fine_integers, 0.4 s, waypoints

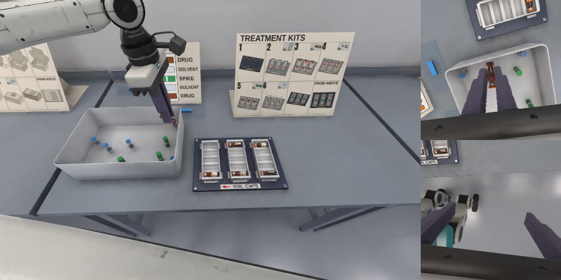R 290 -329 322, 0 0 -100, 0 -100 0, 128. L 468 196 152, 1 -9 -100, -100 -8 -1, 14. Base. Head 10 52. Camera 144 13 487, 60 11 -79, 17 -98 0
28980,-32922,32248,-31416,0,-5,12800,46841,19589,15189,22665,-20851,1125,1444,0,0,0,1745,9097

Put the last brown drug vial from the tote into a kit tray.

28991,-32913,32215,-31416,1,0,12800,47067,9624,12220,21191,-17595,5739,863,12,-6,-5,1745,9097
